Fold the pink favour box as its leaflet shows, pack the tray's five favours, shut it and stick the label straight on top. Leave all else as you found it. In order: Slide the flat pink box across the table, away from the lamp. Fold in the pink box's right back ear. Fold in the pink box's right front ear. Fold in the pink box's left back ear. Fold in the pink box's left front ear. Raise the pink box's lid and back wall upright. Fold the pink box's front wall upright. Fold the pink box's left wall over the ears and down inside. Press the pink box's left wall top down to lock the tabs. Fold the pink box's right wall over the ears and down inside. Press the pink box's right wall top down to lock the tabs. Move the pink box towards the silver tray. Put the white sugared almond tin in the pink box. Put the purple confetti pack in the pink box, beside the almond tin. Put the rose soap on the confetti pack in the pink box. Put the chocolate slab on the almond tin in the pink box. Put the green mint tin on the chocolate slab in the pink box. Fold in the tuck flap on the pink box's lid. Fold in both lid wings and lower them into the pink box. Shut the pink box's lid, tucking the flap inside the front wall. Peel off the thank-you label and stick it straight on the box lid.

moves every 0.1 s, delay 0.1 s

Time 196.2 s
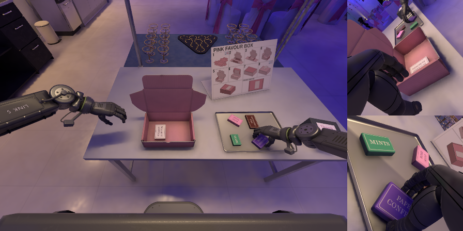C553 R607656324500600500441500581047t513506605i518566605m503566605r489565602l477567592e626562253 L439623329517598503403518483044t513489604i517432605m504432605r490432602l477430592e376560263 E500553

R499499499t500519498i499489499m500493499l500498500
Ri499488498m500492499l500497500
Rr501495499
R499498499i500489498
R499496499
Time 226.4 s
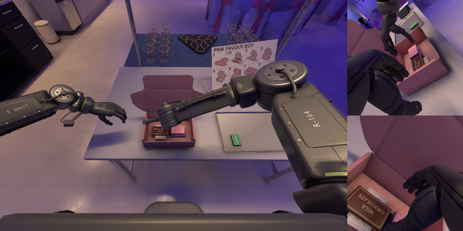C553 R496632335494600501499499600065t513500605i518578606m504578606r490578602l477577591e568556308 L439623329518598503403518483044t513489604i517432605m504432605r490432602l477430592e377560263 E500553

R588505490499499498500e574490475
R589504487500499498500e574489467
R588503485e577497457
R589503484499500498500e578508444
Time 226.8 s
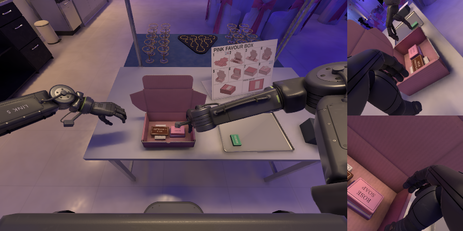C553 R524633332496600501498499600064t513500605i518578606m504578606r490578602l477576591e593553298 L439623329517598503403518483044t513489604i517432605m504432605r490432602l477430592e377560263 E500553

R590505484499500497500e576511434
R589505487e566510429
R588504489500499497500e556508425
R587504490e546505424
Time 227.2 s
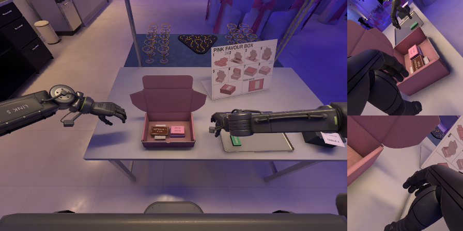C553 R553635329498600500497500600064t513500605i518578606m504578606r490578602l477576591e616556276 L439623329517598503403518483044t513489604i517432605m504432605r490432602l477430592e376560263 E500553

R583504491500499498500e535505428
R561503493
hold
hold
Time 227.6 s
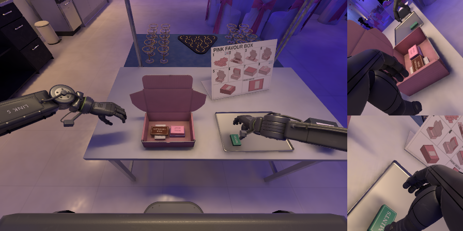C553 R575636327499600500496500600064t513500605i517578606m504578606r490578602l477576591e625557257 L439623329517598503403518483044t513489604i517432605m504432605r490432602l477430592e376560264 E500553

hold
hold
R500499499
R501505499t500494500i500506500m499506500r500506500l500506498
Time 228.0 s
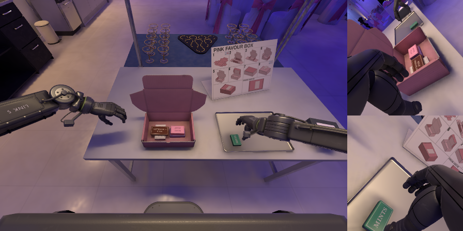C553 R576636326500600500496500600064t513500605i517578606m504578606r490578602l477576591e625557256 L439623329517598503403518483044t513489604i517432605m504432605r490432602l477430592e377560263 E500553

R501516499i500507500m499507500r500507500
R500526499500501500500t500495500l500506498
R499532498l499505498
R499531498l499504498
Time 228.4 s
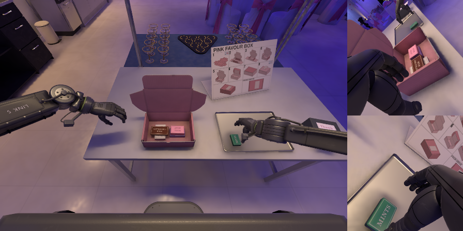C553 R576643326500600500497500600078t513494605i518585605m503584606r490585602l477582589e624560259 L439623329517598503403518483044t513489604i517432605m504432605r490432602l477430592e377560263 E500553

R500527498
R500523499
R501520499
R500518498
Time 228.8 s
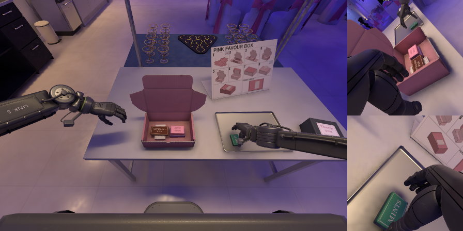C553 R576652326500600500497500600078t513494605i518585605m503585606r490585602l477583588e623563262 L439623329517598503403518483044t513489604i517432605m504432605r490432602l477430592e377560263 E500553

R501516498
R500513498
hold
hold
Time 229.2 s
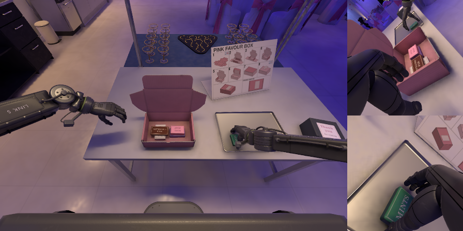C553 R576656326500600500497500600078t513494605i518585605m503585606r490585602l477583588e622565264 L439623329517598503403518483044t513489604i517432605m504432605r490432602l477430592e377560263 E500553

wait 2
Rt500504500i500495500m500496500r500495500l500495502
hold
Rt500504500l500495502
Rt500503500i500497500m500496500r500495500l500495501
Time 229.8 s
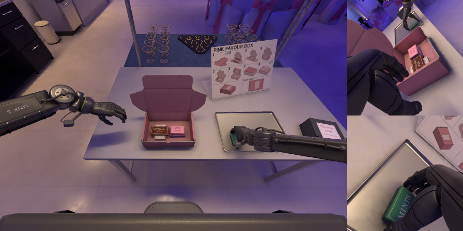C553 R576656326500600500497500600071t513497605i517580606m503582606r490581602l477578591e622566264 L439623329517598503403518483044t513489604i517432605m504432605r490432602l477430592e377560263 E500553

Rt500504500i500496500l499495500
Ri500496500m500496500r500495500
Rt500503500i500496500m500496500r500495500
Rt500503500i500496500m500496500r500495500l500497500
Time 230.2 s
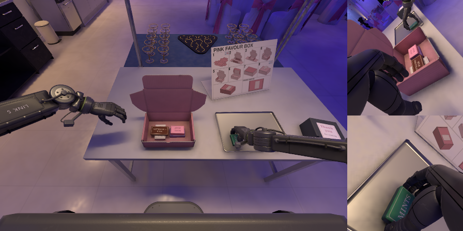C553 R576656326500600500497500600062t513502605i517576606m503577606r490575602l477570592e622566264 L439623329517598503403518483044t513489604i517432605m504432605r490432602l477430592e377560263 E500553

Rt500503500i500496500m500495500r500495500l500494500
Rt499498500i500496500m500495500r499500500
Ri500501500m500495500r500501500l500495500
R500499499m500495500l500495500
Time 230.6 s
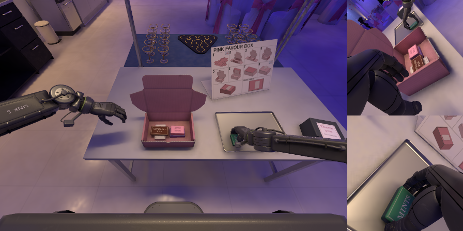C553 R576656326500600500497500600058t513502605i517572606m503572606r490572602l477565592e622566264 L439623329517598503403518483044t513489604i517432605m504432605r490432602l477430592e377560263 E500553

Rt500508500i500498500m500500499r500499500l500504500
Rt501516500i500493500m500499499
R500497499t501522499i500490499m500497499r500498500
R500495499t501518499m500494499r500498500
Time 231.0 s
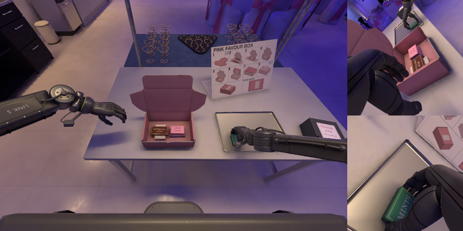C553 R576656326500600500497500600056t513503605i517572606m503572605r489572602l477566592e622566264 L439623329517598503403518483044t513489604i517432605m504432605r490432602l477430592e377560263 E500553

R499491499t501518499i500489499m501492499r500497500l500499500
R499487499
R499479500t500518499
R499471500m500493499e505486493
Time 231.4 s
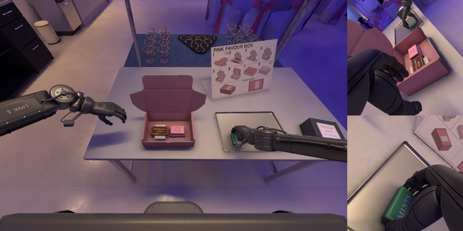C553 R576653326500600500497500600055t514504605i518572605m504572605r489572602l477567592e623564262 L439623329517598503403518483044t513489604i517432605m504432605r490432602l477430592e377560263 E500553

R500462500e506482490
R500457499
R501455498
R501456498
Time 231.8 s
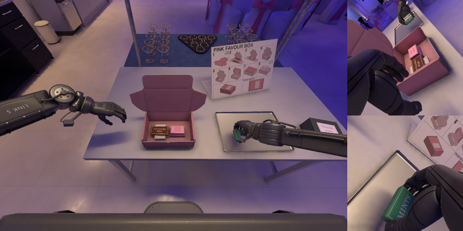C553 R576641326500600500497500600055t514504605i518572605m503572605r489572602l477567592e625558257 L439622329517598503403518483044t513489604i517432605m504432605r490432602l477430592e377560263 E500553

R501464498
hold
R500490499
hold
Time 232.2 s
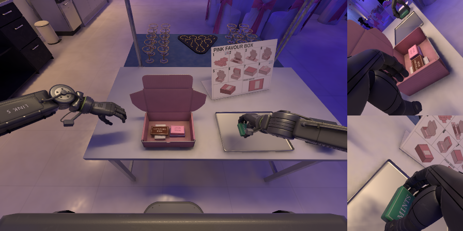C553 R576630326500600500497500600055t514504605i518572605m503572605r489572602l477567592e626556254 L439622329517598503403518483044t513489604i517432605m504432605r490432602l477430592e377560264 E500553

hold
hold
hold
Rt498518499r501497500
R487499501
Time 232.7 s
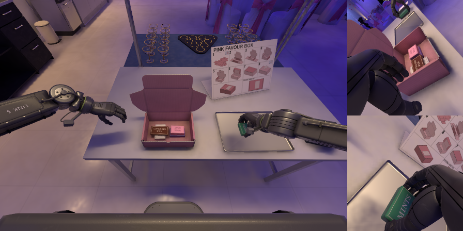C553 R576630326500600500497500600055t514504605i518572605m503572605r489572602l477567592e626556253 L439622329517598503403518483044t513489604i517432605m504432605r490432602l477430592e377560263 E500553

R463500504
R440499506500501499500
R426499506e468503568
R421497507e461504570
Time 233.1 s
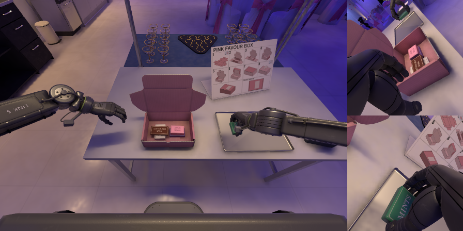C553 R561630328500600499498501600055t513504605i518571605m503572605r490572602l477567592e621557268 L439623329517598503403517483044t513489604i517432605m504432605r490432602l477430592e376560263 E500553

R420497507e452506569
R421498508e445508565
R423498508501500501500e440507559
R423499508t501518499e437505553
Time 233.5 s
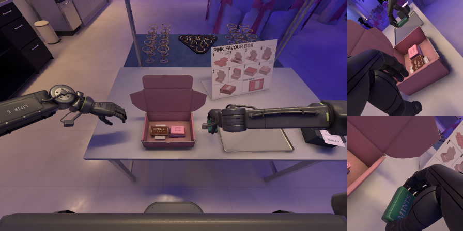C553 R535630331501600499499501600055t513504605i518571605m503572605r490572602l477567592e604559290 L439623329517598503403518483044t513489604i517432605m504432605r490432602l477430592e377560263 E500553

R422498508e427493550
R422498508e419483545 Le500501500
R423497508e415478538
R424498508e420491527
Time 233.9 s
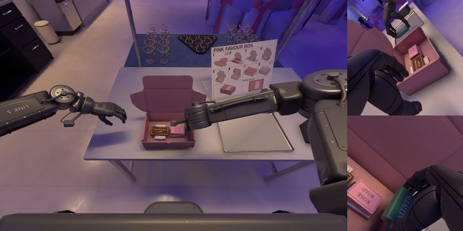C553 R509630334500600500499500600055t514504605i518571605m503571605r490571602l477567592e579555305 L439623329517598503403518483044t513489604i517432605m504432605r490432602l477430592e377561263 E500553

R424498507
R432504505
R446513504500500501500
R465524503
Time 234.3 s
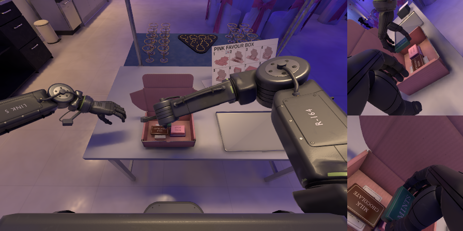C553 R487630336501600500499500600055t514504605i518571605m503571605r490571602l477567592e557556310 L439621329517598503403518483044t513489604i517432605m504432605r490432602l477430592e377560263 E500553

R482534502
R494536501e484523497
R500533499e491521496
R502527499e495518496
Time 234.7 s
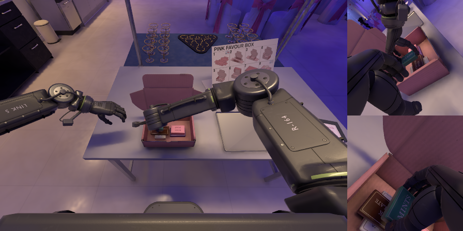C553 R481640337500600499499501600055t514504605i518571605m503571605r490571602l477567592e551563309 L439622329517598503403518483044t513489604i517432605m504432605r490432602l477430592e377561263 E500553

R502521499e496515497
R502514499e497511498
Re498506499
R502503499
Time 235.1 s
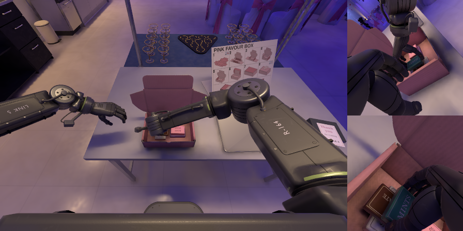C553 R481648337500600500499500600055t514504605i518571605m503571605r490571602l477567592e550569308 L439623329517598503403518483044t513489604i517432605m504432605r490432602l477430592e377561263 E500553

hold
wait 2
R501499499500501500500t500514500i500492500m500495500r500498500
R502497499t500505500i500497500m500498500r500499500
R502492498t500499500i500501500m500501500r500501500l500501500
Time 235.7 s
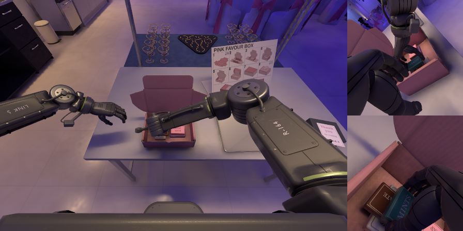C553 R482648337500600500499500600055t514503605i518572605m503572605r490571602l477567592e550569308 L439623329517598503403518483044t513489604i517432605m504432605r490432602l477430592e377561263 E500553

R502483498t500499500r500502500l500502500
R501466499t500499500i500502500m500502500r500503500l500503500e506478504
R503450499501500501500t500498500i500503500m500503500r500503500l500503500e510467505
R512438499503501506500t500495500i500507500m500507500r500507500l500506500
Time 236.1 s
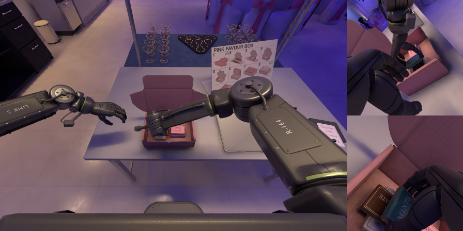C553 R482643337500600500500500600059t514501605i518573605m503573605r490573602l476569592e551567309 L439623329517598503403518483044t513489604i517432605m504432605r490432602l477430592e377561263 E500553

R524433498505502512500t499494500i500509500m500509500r500509500l500512497e544456500 Le501501502
R538430496507504518500t499497500l500511497e564454493
R548429494508505523500e578459483
R553428493509506526500e585469473
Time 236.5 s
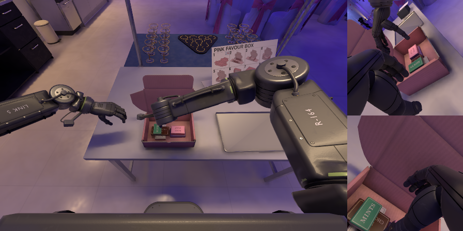C553 R490620337486599506503494600074t513496605i518583605m503582606r490583603l476582589e570549308 L439623329518598503403518483044t513489604i517432605m504432605r490432602l477430592e377561263 E500553

R554427493509506527500e586478463
R552427494509505527500
R551429496509505526500
R547434503509505524500
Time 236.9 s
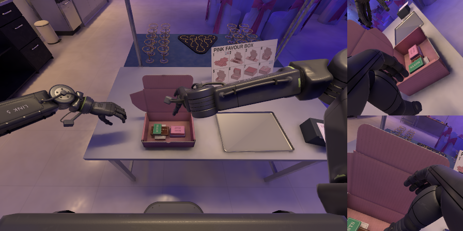C553 R505596336458589518512486598074t513496605i518583605m503583606r490583603l476583589e597543294 L439623329517598503403518483044t513489604i517432605m504432605r490432602l477430592e377561263 E500553

R541440513508505521500
R529453529506503515500
R518467543504502509500
R508487549
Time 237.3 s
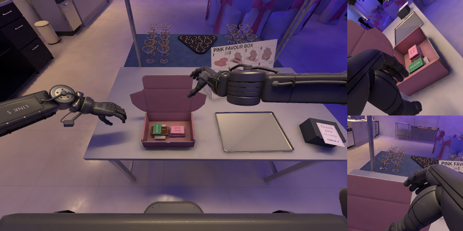C553 R516579340442577526520482596074t513496605i518583605m503583606r490583603l476583589e609543284 L439623329517598503403518483044t513489604i517432605m504432605r490432602l477430592e376561263 E500553

R503503547e490503512
R501508532e490503511
R501506516
hold
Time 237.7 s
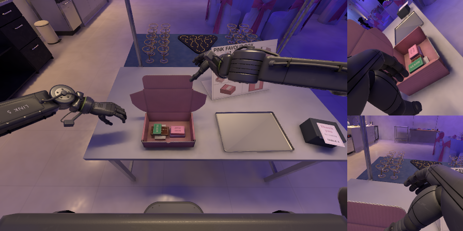C553 R518576355439575528521482596074t513496605i518583605m503583606r490583602l476583589e607543286 L439623329517598503403518483044t513489604i517432605m504432605r490432602l477430592e377561263 E500553

hold
hold
hold
hold
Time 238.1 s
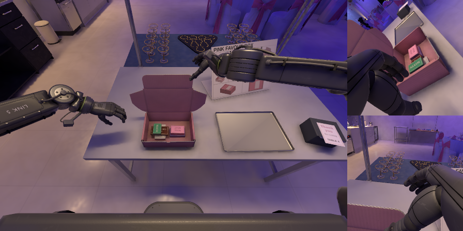C553 R518577356439574528521481596074t513496605i518583605m503583606r490583603l476583589e607543287 L439622329517598503403518483044t513489604i517432605m504432605r490432602l477430592e377561263 E500553

R496506502t500502500i500497500m500498500r500498500l501498501
R492512504t500507500i500491500m500492500r500493500l501493503
R488517506t500511500i500488500m500489500r500489500l501489503
R486518506t500510500i500488500m500488500r500489500l500489502
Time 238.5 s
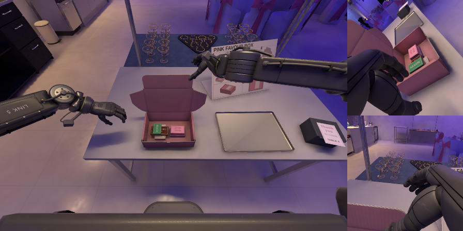C553 R516579357439574528521481596064t513501605i518577605m503578606r490579603l477578590e605545289 L439622329517598503403518483044t513489604i517432605m504432605r490432602l477430592e377561263 E500553

R487517505t500509500i500495500m500495500r500491500l500496500
R488515504t500503500i500496500m500495500r500496500l500498500
R488514504t500503500r500497500l500499500
R488513504t500500499m500499500
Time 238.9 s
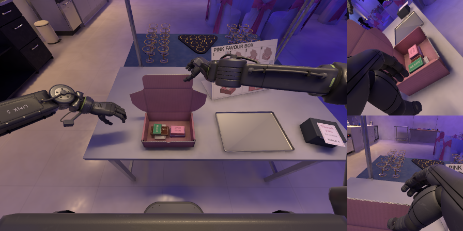C553 R512585359439574528521481596046t513510605i518568605m503569606r490569603l477570592e601549292 L439622329517598503403518483044t513489604i517432605m504432605r490432602l477430592e377561263 E500553

R491509502t500507499i500495500m500498499
Rt500501500i500499500m500499500
Ri500501500
hold
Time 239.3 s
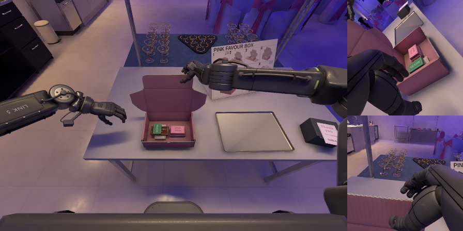C553 R509588361439574528521481596040t513513604i518565605m503567605r490567603l477569592e599550294 L439622329517598503403518483044t513489604i517432605m504432605r490432602l477430592e377561263 E500553

hold
hold
Rt500505500i500495500m500495500r500495500l500495500
hold
Rt500505500i500495500m500494500r500494500
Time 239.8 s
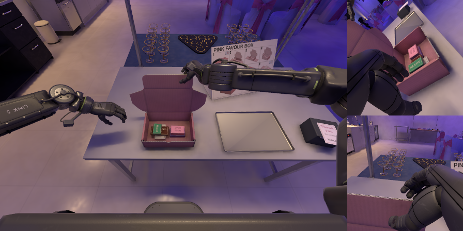C553 R509588361439574528521481596036t513515605i518563605m503563606r490564603l477565592e599550294 L439622329517598503403518483044t513489604i517432605m504432605r490432602l477430592e377561263 E500553

Rt500505500i500495500m500494500r500494500l500496500
Rt500504500i500495500m500494500r499494500l500495500
Rt500504500i500495500m500494500r499494500
Rt500505500i500495500m500494500r500494500l500495500
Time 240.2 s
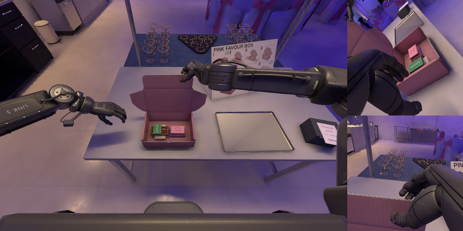C553 R509588361439574528521481596024t513520605i518558605m503556606r489557603l477560592e599550294 L439622329517598503403518483044t513489604i517432605m504432605r490432602l477430592e377561263 E500553

Rt500505500i500495500m500494500r500494500l500495500
Rt500505500i500495500m500494500r500494500l500495500
Rt500505500i500495500m500494500r500494499l500495500
Rt500505500i500495500m500494500r500494499l500495500
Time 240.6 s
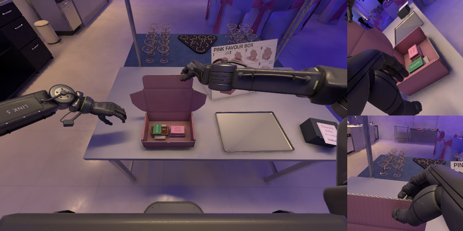C553 R509588361439574528521481596012t513525605i518552605m503549606r489550603l477554592e599550294 L439622329517598503403518483044t513489604i517432605m504432605r490432602l477430592e377561263 E500553

Rt500506500i500494500m500494500r500494500l500495500
Rt499506500i500494500m500495500r500495500l500495500
Rt499506500i500494500r500496500l500495500
Rt500505498i500498499m500498498r501498499l500493500
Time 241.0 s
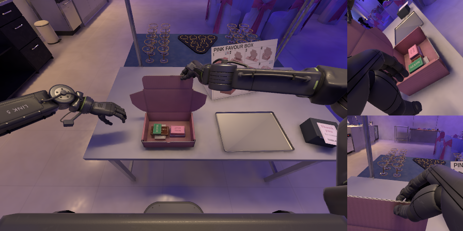C553 R509588361439574528521481596002t513530605i518545606m503544606r489545603l477548592e599550294 L439622329517598503403518483044t513489604i517432605m504432605r490432602l477430592e377561263 E500553

Rt501512495i499495497m500496497r501497499l500495500
R501501495504497500500t502520491i499492496m501494497r501496498l501498499e503503498
R501502487512492499500t503522490i499492496l502497499e511509492
R501503479519487498500
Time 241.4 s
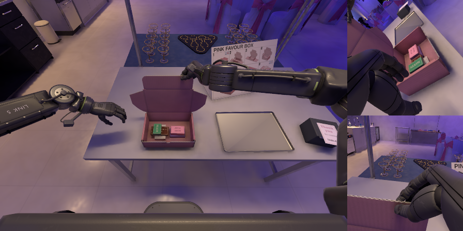C553 R509589360439574529519479596000t513532604i517543605m503543605r490544602l476546592e599551294 L439623329517598503403518483044t513489604i517432605m504432605r490432602l477430592e377561263 E500553

R502506475524484497500t502520492i500491496m500493497l501498499
R502509475525483495500i500489495m500493496
R502513477526484493500t501517493r500499499l500499500
R501516479526485491500t499516493i499487494r500499500l499500500
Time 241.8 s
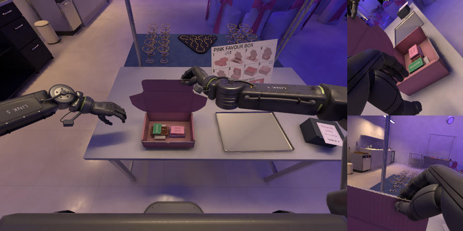C553 R509589353436567538499450587000t516536603i518546605m503543606r490542601l478544591e606559288 L439622329517598503403518483044t513489604i517432605m504432605r490432602l477430592e377561263 E500553

R501520481526487489500e510528485
R501524483526489488500t495512495i498483493e505529487
R500528486527491487500t496513494i497486495r500499500e502530489
R499531489527493487500e499531491
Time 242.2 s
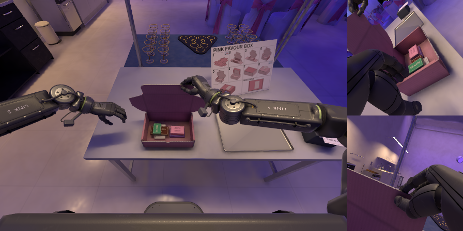C553 R510594348439561550481427566000t521543600i521552607m503545606r490541602l477544591e609568284 L439623329517598503403518483044t513489604i517432605m504432605r490432602l477430592e377561265 E500553

R499535493527495487500
R499535496527497487500t493506497i497481493m501491496r500498499
R498535498526499487500
R497531500526500489500
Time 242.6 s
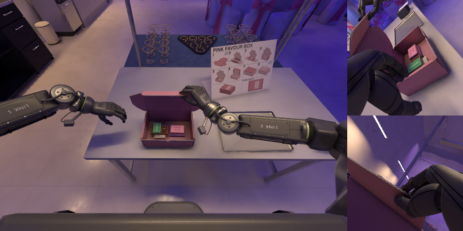C553 R510602346445551566467414539000t521538602i520551607m503549608r488545603l477544591e608578281 L439623329517598503403518483044t513489604i517432605m504432605r490432602l477430592e377561264 E500553

R497525500524501491500t495515493i497486495m501488495r501495498e488520503
R498523500521501492500t496516493i496484494m501487494r502494498
R498522502519502492500
R498519504514502493500
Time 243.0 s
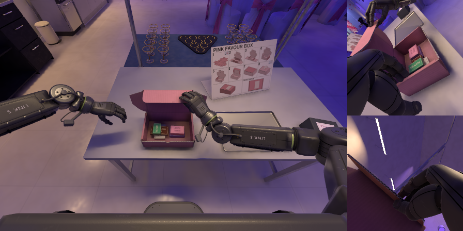C553 R510607346450534580460409514002t518536603i517551607m503551608r489546604l477544591e604583282 L439622329517598503403518483044t513489604i517432605m504432605r490432602l477430592e377561264 E500553

R499515504508501495500
R499511502
hold
hold
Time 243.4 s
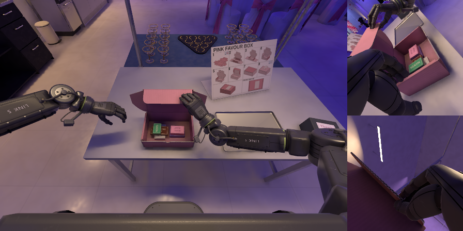C553 R510609347452528583458410505003t517536603i516552607m503552608r489546604l477544591e602585282 L439622329517598503403518483044t513489604i517432605m504432605r490432602l477430592e377561264 E500553

hold
hold
R500507499t499508497i501491497m500492497r501496499 L499499503494494495500
R501507497t501500500i500499500m500499500r500499500 L499498506489488489500
R504504492t500499500i500501500m500501500r500501500l500501500 L498496508485484485500
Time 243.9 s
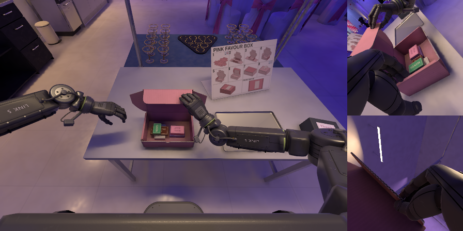C553 R510609347452528583457410506004t517536603i517553607m502553608r489547605l477544591e603585282 L439622330520598501404520479044t513489604i517432605m504432605r490432602l477430592e377561264 E500553

R508500486t500499500i499500500m501501500r500501499l500502500 L498495508484483484500
R512495478t499499499i499500499m501501499r501501499l500503500 L497495507483482484500
R518491473497500501500t499498500i499500499m501501499r501501499l500504500 L496495506483482484500
R524489472492499506500t498490501i500504498m500508498r500508499l499509500 L496495506483482484500
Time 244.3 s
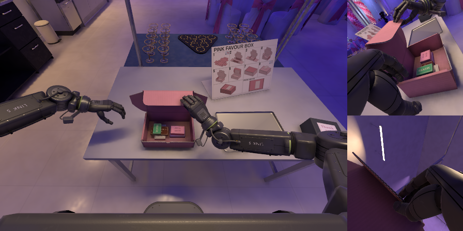C553 R512609341452531582456410508010t517534603i516557607m503556609r489551604l477546591e608584277 L439621331538592488415530457044t513489604i517432605m504432605r490432602l477430592e377563263 E500553

R528490476485499512500t497483502i501508498m500509498r501511498l499513501 L496495507483482484500
R529493486478499518500t497479501i502513497m500511497r501513499l499518501 L497496506483482484500
R527497495474499522500t498486500i502510498r501508499e516486483 L497497506483482484500
R525500503472498524500t499492500i501504500r500508499l501510499e512486488 L497496506483482484500
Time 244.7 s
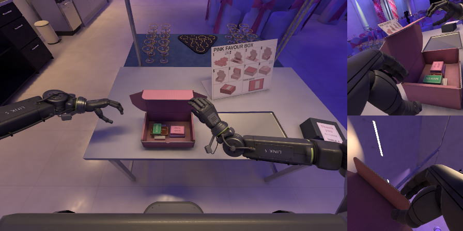C553 R521606335447538576468408524039t514516605i517568605m503567606r490563603l476563592e615579269 L438619333557580481432533435044t513489604i517432605m504432605r490432602l477430592e377565262 E500553

R524501506471498525500t499497500i500499501m500501500 L497495506483481484500
R525502508471498525500i500497501 L497495506483481483500
R525502508472499524500m500499500r500501500 L497495505484482484500
R520502506477499519500 L497496504487486487500
